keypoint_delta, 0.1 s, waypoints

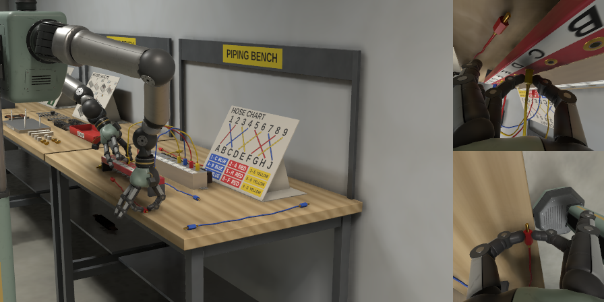R -255 604 1912, -2 100 -1, -90 -3 -44, 10, tips 0 -15 129, 23 88 141, 0 12 130, -23 85 141. L -375 526 2335, 59 75 -29, 40 4 92, 9, tips 0 14 144, 23 -81 143, 0 -12 146, -23 -88 141. Base. Camera 608, 0 21 98, 100 0 0

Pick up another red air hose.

R500496500505499503497499499t500497500i500501500m500502500r500500500 L499502500499499492505500509t500497499i500492496m500504499r500493495 B500500500
